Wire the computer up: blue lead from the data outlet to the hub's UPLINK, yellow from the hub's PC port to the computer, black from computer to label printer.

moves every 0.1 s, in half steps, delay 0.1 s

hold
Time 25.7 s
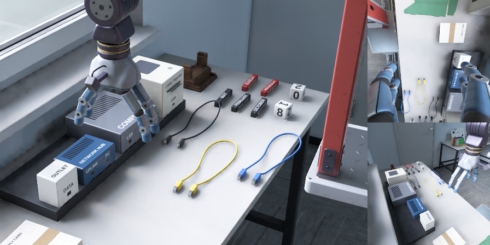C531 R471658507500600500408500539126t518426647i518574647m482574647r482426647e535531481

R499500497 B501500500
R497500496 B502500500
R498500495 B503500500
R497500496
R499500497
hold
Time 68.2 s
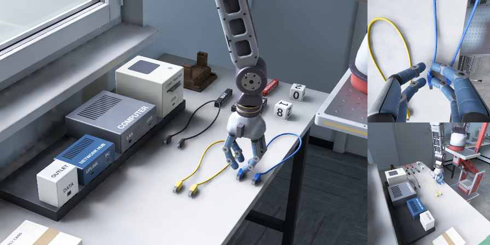C531 R544727575500600499588500453010t518487647i518513647m482512647r482487647e525571577

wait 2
R500490500t500499500i500501500m500501500r500499500
R499480502m500502500
R499468502t500498500i500503500m500503500r500498500
R500462500t500499500i500501500m500502500r500499500
R501456498t500497500i500503500m500503500r500497500
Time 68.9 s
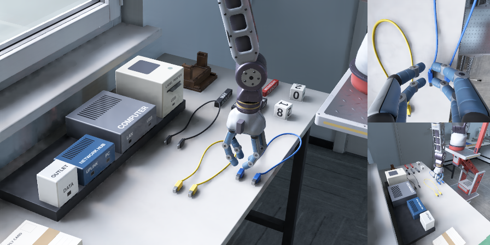C531 R544722575500600499588500453013t518486647i518515647m482514647r482486647e528565577

R500454500t500499500i500501500m500501500r500499500
R500456500t500496500i500504500m500504500r500496500
R501458498t500499500i500501500m500501500r500499500
R501466498t500496500i500504500m500504500r500496500
R502476501t500498500
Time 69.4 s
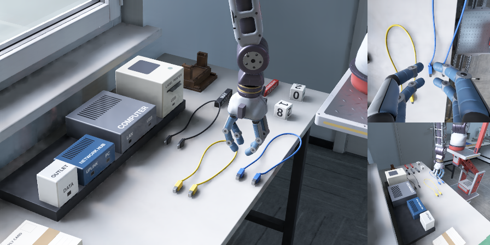C531 R544711575500600499588500453019t518482647i518517647m482517647r482483647e535554576

R499488502
hold
hold
hold
R502502501501502498500
R508504507501506496500
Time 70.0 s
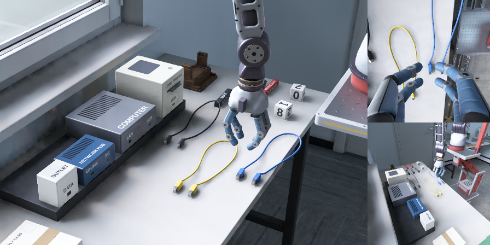C531 R544709575500600499588500453024t518480647i518520647m482520647r482480647e536552576

R518508513501514493500
R534514522499524486500
R550520528500536479500
R564522530499546470500
R577522527498556466500
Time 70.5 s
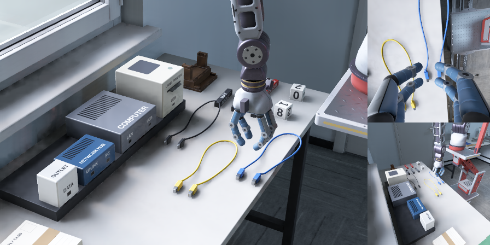C531 R552712579512599499577490437024t518480647i518520647m482520647r482480647e534557584

R588522521496566462500
R596520509494576458500
R596516491491582452500
R590510475487588448500
R575504462484592449500
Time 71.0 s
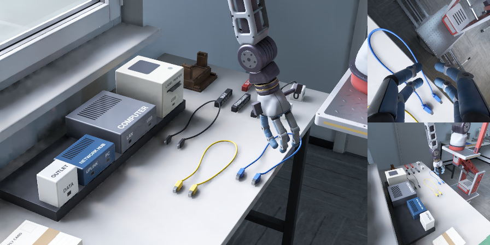C531 R573716582537591481526470408024t518480647i518520647m482520647r482480647e533566601

R558498452480598450500
R535494445477600451500
R510490445473600452500
R485488450470598455500
R465488461466598460500
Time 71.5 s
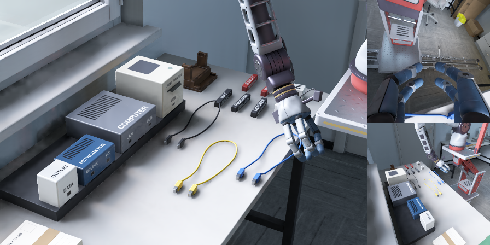C531 R585715567532563429431464437024t518480647i518520647m482520647r482480647e544587633

R449490477465596464500
R439494494467592468500
R437496509469586475500
R438500523470578479500
R443502532472570483500
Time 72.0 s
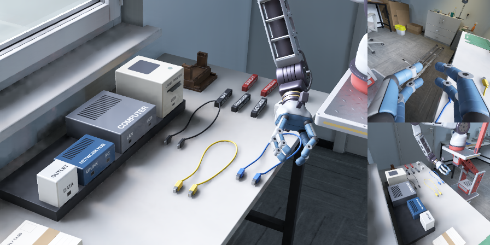C531 R570712564479536409403482515024t518480647i518520647m482520647r482480647e562604654

R452504537476560487500
R461504538482550490500
R471504533485540492500
R480504525490528496500
R490504515494516498500
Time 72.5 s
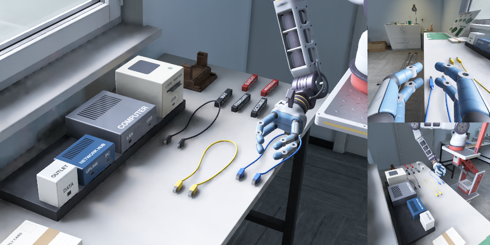C531 R558712573444525421418499558024t518480647i518520647m482520647r482480647e574613661

hold
R499500502500502500500
hold
hold
hold
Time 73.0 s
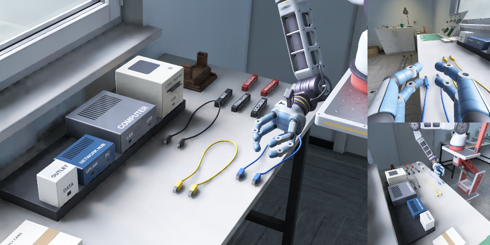C531 R557713574440524424421500562024t518480647i518520647m482520647r482480647e575614662

R502500501
B500501500
R503500503
R503500503 B500502500
R503500505 B500503500
R503500505 B500504500
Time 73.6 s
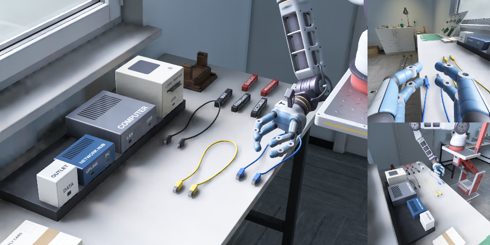C531 R558713574440524424421500562024t518480647i518520647m482520647r482480647e576614662

R503500508 B500504500
R503500508 B500505500
R505500510 B500506500
R505500510 B500506500
R506500511 B500506500
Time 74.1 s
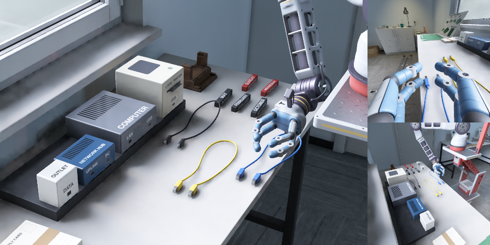C531 R557713574440524424421500562024t518480647i518520647m482520647r482480647e578613661

R506500511 B500507500
R508500512 B500508500
R508500515 B500509500
R510500516 B500509500
R510500516 B500510500
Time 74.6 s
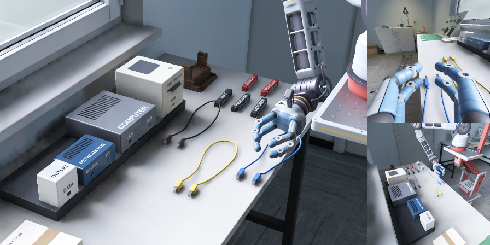C531 R557713574440524424421500562024t518480647i518520647m482520647r482480647e580612660

R508500518 B500510500
R510500519 B500511500
R510500519 B500511500
R511500520 B500512500
R511500520 B500512500
